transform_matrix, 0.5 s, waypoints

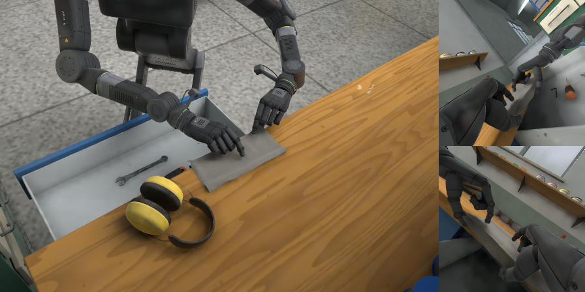R 424 322 144, 28 63 -72, 29 66 70, 46, tips 15 5 124, 15 88 125, 6 44 75, -10 40 66, -21 39 60. L 333 385 158, 65 -25 -72, -67 26 -70, 21, tips 15 -20 124, 15 -69 125, 6 -43 74, -10 -41 66, -21 -39 59. Camera 1053 308 904, -65 -2 -76, -13 99 9
right matrix: -0.914 0.290 0.283 0.424 0.405 0.658 0.635 0.322 -0.002 0.695 -0.719 0.144; gripper: 0.046; thumb: 0.015 0.005 0.124; index: 0.015 0.088 0.125; middle: 0.006 0.044 0.075; ring: -0.010 0.040 0.066; little: -0.021 0.039 0.060
left matrix: -0.360 -0.668 0.652 0.333 -0.933 0.258 -0.250 0.385 -0.001 -0.698 -0.716 0.158; gripper: 0.021; thumb: 0.015 -0.020 0.124; index: 0.015 -0.069 0.125; middle: 0.006 -0.043 0.074; ring: -0.010 -0.041 0.066; little: -0.021 -0.039 0.059

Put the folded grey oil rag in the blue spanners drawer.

right matrix: -0.914 0.290 0.282 0.415 0.405 0.657 0.636 0.331 -0.001 0.695 -0.719 0.144; index: 0.015 0.089 0.125; middle: 0.006 0.044 0.074; little: -0.021 0.039 0.059
left matrix: -0.360 -0.669 0.651 0.328 -0.933 0.258 -0.251 0.388 0.000 -0.697 -0.717 0.165; gripper: 0.009; thumb: 0.015 -0.029 0.125; index: 0.015 -0.062 0.125; ring: -0.010 -0.041 0.065
